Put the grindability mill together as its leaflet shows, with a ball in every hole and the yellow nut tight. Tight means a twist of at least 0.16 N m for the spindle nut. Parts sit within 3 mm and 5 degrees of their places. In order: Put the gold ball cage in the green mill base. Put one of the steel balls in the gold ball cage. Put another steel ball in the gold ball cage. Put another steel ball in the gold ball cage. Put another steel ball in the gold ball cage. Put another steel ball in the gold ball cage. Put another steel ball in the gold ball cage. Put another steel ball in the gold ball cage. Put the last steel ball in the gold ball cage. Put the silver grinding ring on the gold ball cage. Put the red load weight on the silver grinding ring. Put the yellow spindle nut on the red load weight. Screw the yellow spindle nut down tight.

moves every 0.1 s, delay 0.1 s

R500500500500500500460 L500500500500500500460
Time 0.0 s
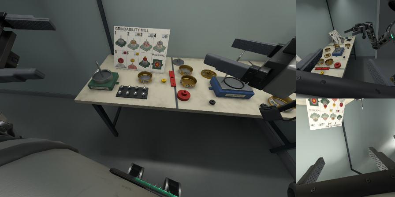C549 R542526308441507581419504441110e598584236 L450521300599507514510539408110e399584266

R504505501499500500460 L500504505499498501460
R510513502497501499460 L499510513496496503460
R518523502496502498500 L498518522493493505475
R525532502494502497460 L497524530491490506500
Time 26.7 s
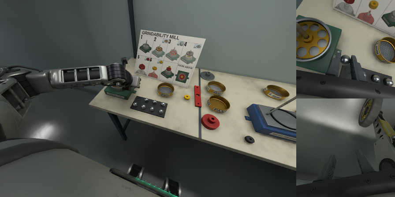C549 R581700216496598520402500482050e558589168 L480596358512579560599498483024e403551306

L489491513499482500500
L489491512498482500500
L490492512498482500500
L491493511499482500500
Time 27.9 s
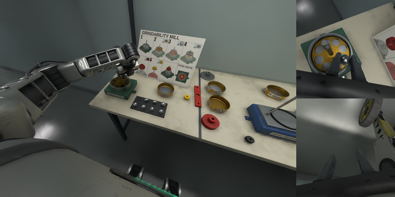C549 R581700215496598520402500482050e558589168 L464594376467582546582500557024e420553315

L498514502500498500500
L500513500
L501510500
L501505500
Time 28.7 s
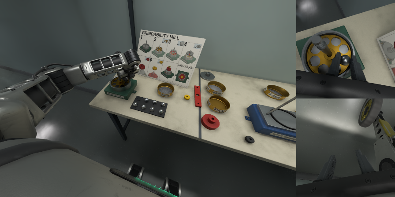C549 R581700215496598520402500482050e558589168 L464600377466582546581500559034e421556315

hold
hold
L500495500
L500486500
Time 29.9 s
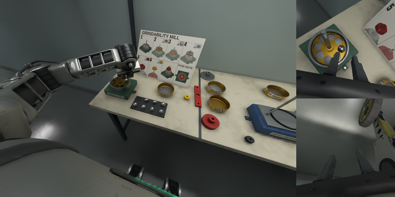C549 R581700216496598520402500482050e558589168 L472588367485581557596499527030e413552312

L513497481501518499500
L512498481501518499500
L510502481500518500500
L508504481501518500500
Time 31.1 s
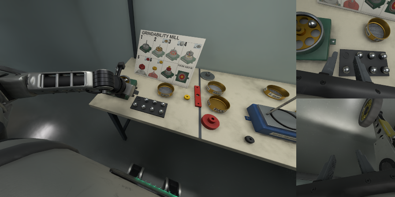C549 R581700216496598520402500482050e558589168 L481597341534578553585499447040e392547297

L501514485501517499500
L502517486501517499500
L501516490501514500500
L500513495500510500500
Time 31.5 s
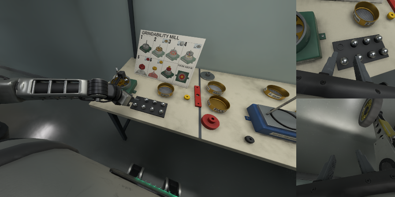C549 R581700216496598520402500482050e558589168 L481604335546577544569500428040e388545292

L500509497500507500500
L500504499
hold
hold
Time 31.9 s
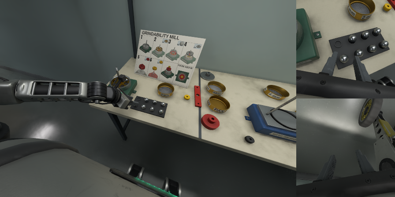C549 R581700216496598520402500482050e558589168 L482606334549577541565500424040e388545292

L503507502
L505513504
L504514503
L501511502
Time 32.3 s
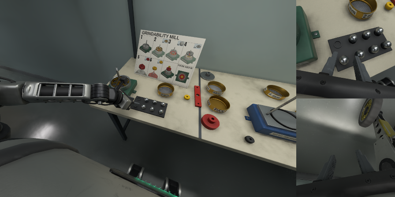C550 R581700215496598520402500482050e558589168 L483611335549577541565500424040e389548293

L501509500
L501508500
L500505500
hold
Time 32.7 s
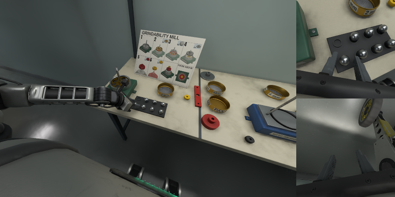C549 R581700215496598520402500482050e558589168 L483614335549577541565500424040e390550293

hold
L500500500500500500477
hold
hold
hold
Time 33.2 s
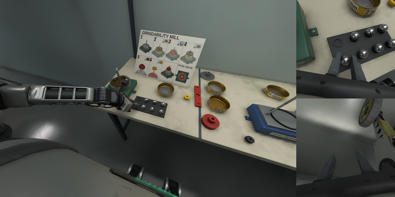C549 R581700216496598520402500482050e558589168 L483614336549577541565500424024e390550293

L500498500
L500490500500502500500
L500480502500504501500
L501474507500508502500e498483504
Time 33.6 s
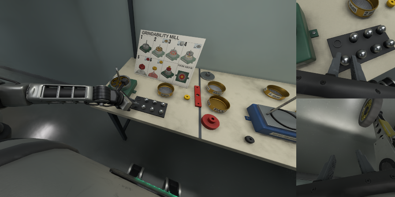C549 R581700216496598520402500482050e558589168 L483610336550577540563500422024e389548293

L501473513499511503500
L501477521499514503500
L502483526500517503500
L502487529500518504500
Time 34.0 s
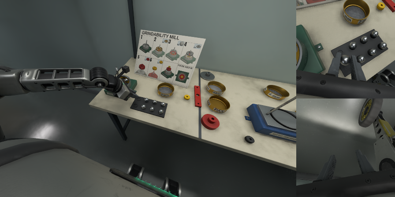C549 R581700216496598520402500482050e558589168 L484600344553580529545502411024e391542297

L502489530500518504500
L502489530500517504500
L502489530500517504500
L502489531500518504500
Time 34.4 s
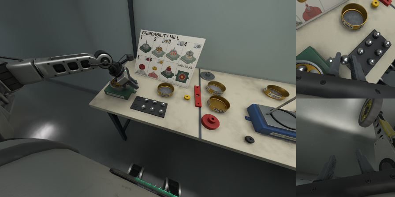C549 R581700216496598520402500482050e558589168 L484595358554583514520503402024e399543305

L501489531500518504500
L499490530500517504500
L495491527500517504500
L489493524500517504500
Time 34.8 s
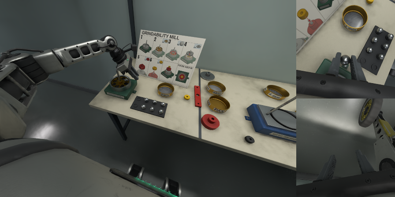C549 R581700215496598520402500482050e558589168 L484591370551586499493503400024e411543314

L483495521500517504500
L474498516500517504500
L466500512500517504500
L463502508500517504500
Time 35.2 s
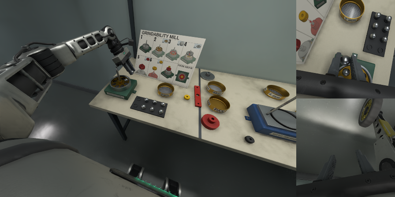C549 R581700216496598520402500482050e558589168 L473589378544589486468501405024e420540319

L465504506500516504500
L474510504500511503500
L484516502500506502500
L493519501
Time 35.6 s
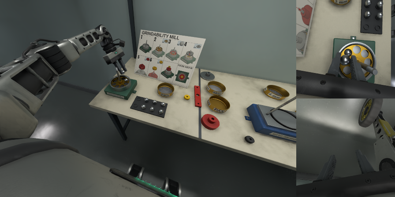C549 R581700216496598520402500482050e558589168 L462594379537590479452499412024e426540321

L498517501
L500513500
L500510500
L499506500
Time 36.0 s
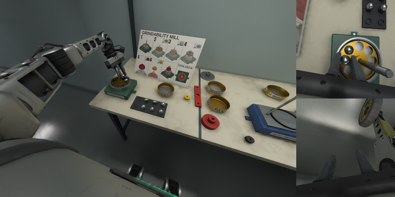C549 R581700216496598520402500482050e558589168 L461600380537590479452499413024e427543321

hold
hold
hold
L500500500500500500510
L500500500500500500506
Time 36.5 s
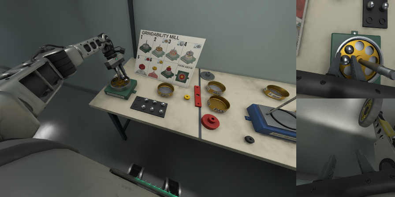C549 R581700215496598520402500482050e558589168 L461600380537591479452499412032e427543321

hold
hold
L501495500
L500486500
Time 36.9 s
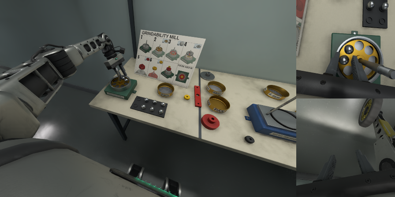C550 R581700215496598520402500482050e558589168 L461599380537590479452499413030e427543321

L502479500
L506477499500499499500
L516482498500496498500
L528489496499491497500
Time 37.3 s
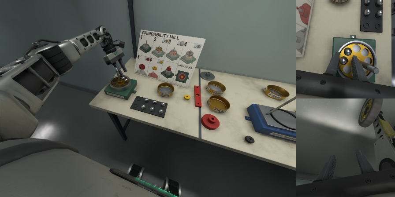C549 R581700216496598520402500482050e558589168 L465591379539590480454500411030e424539321

L538496492499488495500
L544499488499485494500
L542503482499484494500
L536507473499484493500e475506488
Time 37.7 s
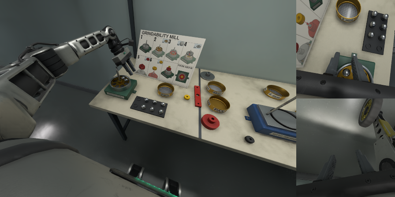C549 R581700216496598520402500482050e558589168 L482590374549587488474501404030e419543318

L528512465499484493510e468507482
L521515459499484494500
L517517457499484494500
L516517457499485494500
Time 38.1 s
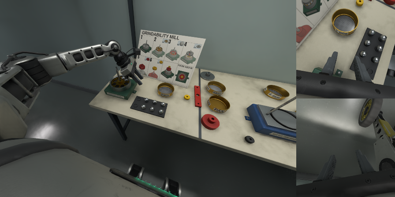C549 R581700215496598520402500482050e558589168 L492596357558582500498502400040e406546310

L514517461499486494500
L511518469499487494500
L507518479499490496500
L504515490499494497500
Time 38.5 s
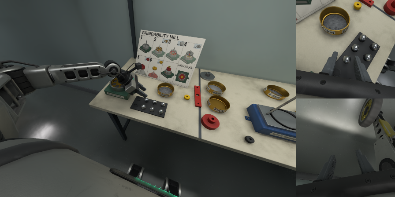C549 R581700216496598520402500482050e558589168 L497604343563577511517500401040e400548305

L502510497499497498500
L500505499
hold
hold
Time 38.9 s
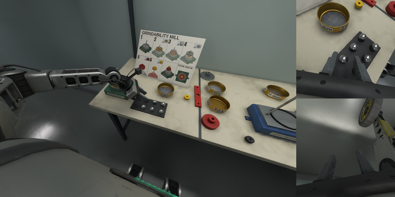C549 R581700216496598520402500482050e558589168 L498607342564576512520499402040e400549304

hold
L503506501
L505513502
L505514501
L502511501
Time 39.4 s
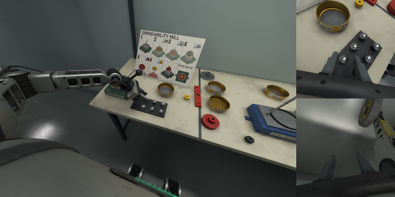C550 R581700215496598520402500482050e558589168 L499610343564576512520499402040e402551305

L501509500
L501508500
L500505500
hold
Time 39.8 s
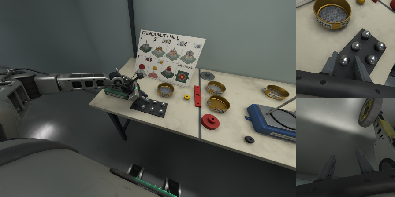C549 R581700215496598520402500482050e558589168 L500614343564576512520499402040e402553305

hold
L500500500500499500477
hold
L500500500500500500500
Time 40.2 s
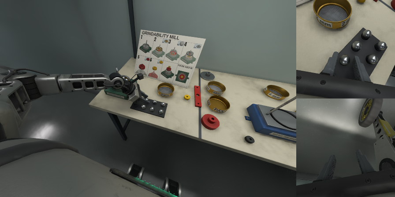C549 R581700216496598520402500482050e558589168 L499614343564576513520499402024e402553305

hold
L500498500
L500490500500498500500
L499480502500494499500
L495475506499490498500
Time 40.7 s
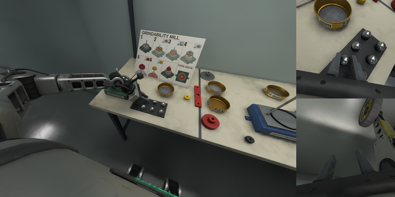C550 R581700215496598520402500482050e558589168 L499611343564576514523499403024e401551304

L491474509499488498500
L488479511499485497500
L486485512498483496500
L483489514498483496500
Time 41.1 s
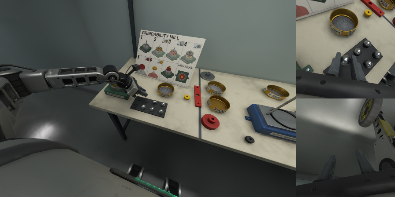C549 R581700216496598520402500482050e558589168 L495601347562574526542496409024e396547301

L481491516499482497500
L480492516499482497500
L480493516498482497500
L480492516498482497500e494493495
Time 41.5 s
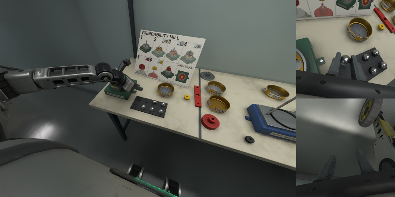C549 R581700216496598520402500482050e558589168 L487597354557572540564492424024e392546298

L480492516499482497500
L480492516499482497500
L479493516498482497500
L479492516498482496500
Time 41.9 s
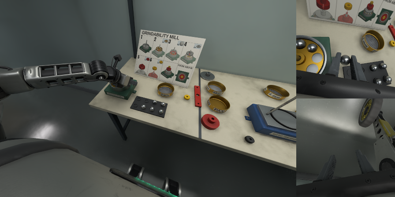C549 R581700216496598520402500482050e558589168 L478594361548570553582486444024e390544296

L479492515499482497500
L480494514499483497500
L482497513499484497500
L487503510499488498500
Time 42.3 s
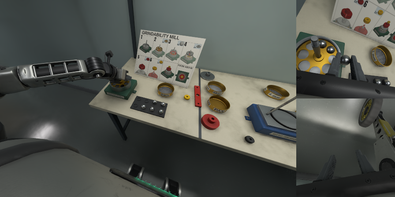C549 R581700216496598520402500482050e558589168 L469591368536569562593481468024e389543294

L492510506499494499500
L496515503
L498516501500499500500
L500514499
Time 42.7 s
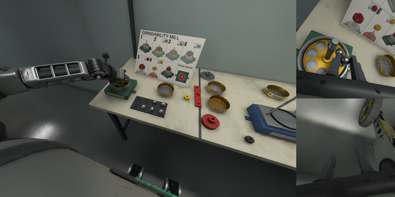C549 R581700215496598520402500482050e558589168 L466596370532570564595479476024e390545295

L501511499
L500506500
hold
hold
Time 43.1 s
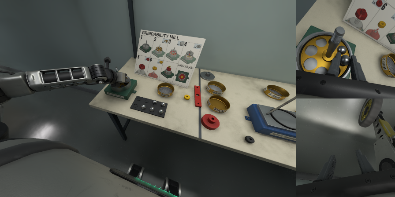C550 R581700215496598520402500482050e558589168 L466600370531570565595479477024e390546295

hold
L500499500500500500510
L500499500500500500506
L500500500
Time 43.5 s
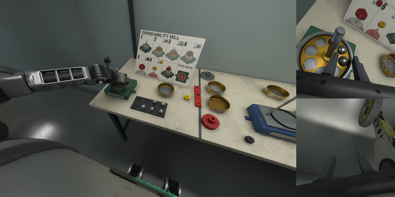C549 R581700216496598520402500482050e558589168 L466599370531570565595479477034e390546295

hold
hold
hold
L500495500
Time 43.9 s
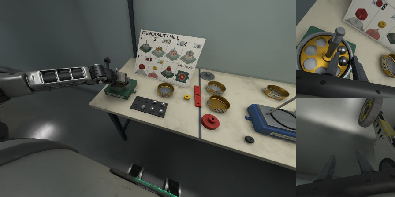C549 R581700216496598520402500482050e558589168 L466600370531570565595479477030e390546295

L500487500
L499482497500501500500
L497483492500503501500
L494485484501507502500
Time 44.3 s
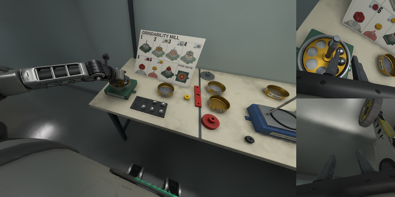C549 R581700216496598520402500482050e558589168 L465593368532570564595480475030e388543293

L493488476501510503500
L498493471501513504500
L509500470501515504500
L519507470500516504500
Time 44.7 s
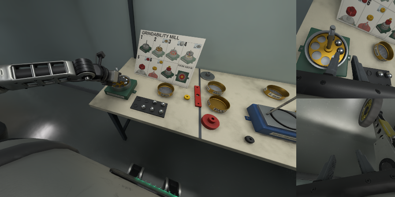C549 R581700216496598520402500482050e558589168 L465590357540570559589485457030e383538287

L527511471500516505500
L533513471501517505510
L535514470501517504500e511511514
L534514470501517504500
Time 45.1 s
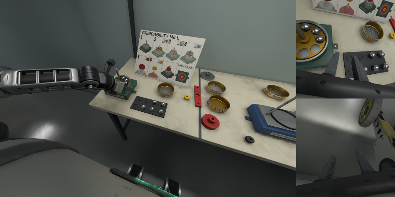C549 R581700215496598520402500482050e558589168 L478596343548573548576492436040e386542291

L533513472501516505500
L530515474501515505500
L524517479501514504500
L516517485501512503500
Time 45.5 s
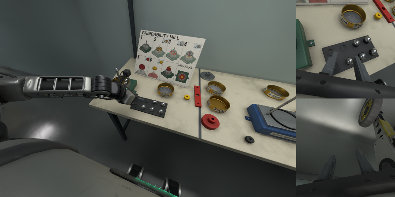C549 R581700216496598520402500482050e558589168 L491602332553576538560498420040e392548297

L508514493500508502500
L502510497500504501500
hold
L500501500
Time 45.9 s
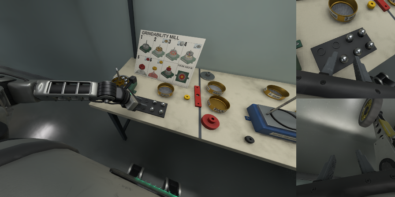C549 R581700216496598520402500482050e558589168 L493607330554577534553500415040e394550298

hold
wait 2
L503506502
L505513503
L505514502
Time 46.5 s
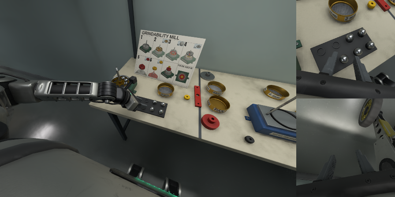C549 R581700216496598520402500482050e558589168 L494608331554577534554499416040e395552298

L503511502
L501509501
L500508500
hold
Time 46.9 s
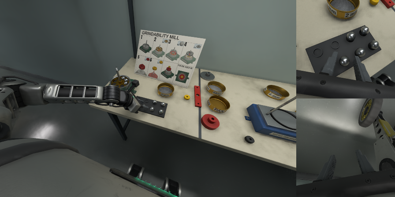C549 R581700216496598520402500482050e558589168 L495613331554577534554499416040e396555298

L500501500
hold
L500500500500500500477
hold
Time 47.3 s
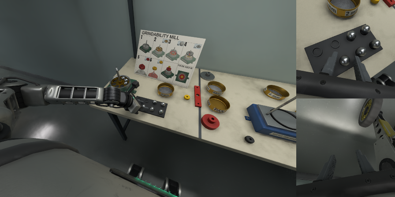C549 R581700216496598520402500482050e558589168 L495614331554577534554499416028e397555298

hold
hold
L500494500
L499484501500498499500e498491502
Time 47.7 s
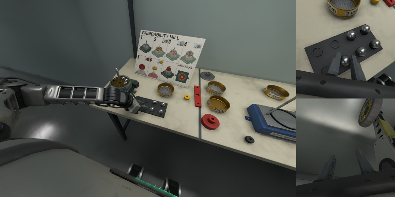C550 R581700215496598520402500482050e558589168 L495613331554577534554499416024e396554298

L495475506500494498500
L488470512499490497500
L480473519498487496500
L473480526498484495500
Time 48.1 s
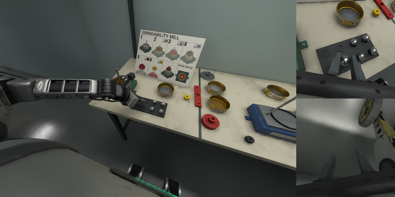C549 R581700216496598520402500482050e558589168 L490601336553575540565496424024e392548297

L469486531499483494500
L467488532499483494500
L466488532498482495500
L466488532498482495500
